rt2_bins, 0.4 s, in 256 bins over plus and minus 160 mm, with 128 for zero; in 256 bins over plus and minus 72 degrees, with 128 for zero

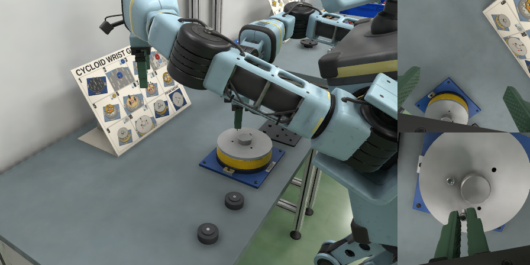R 420 11 120, 0 0 -100, -50 87 0, 10. L 618 188 301, 0 0 -100, 60 -80 0, 110. Base. Camera 12 855 688, 46 -70 -54, -84 -54 0

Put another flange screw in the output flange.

0 128 145 121 128 128 128 255 128 128 128 128 128 128 1 128 128 128
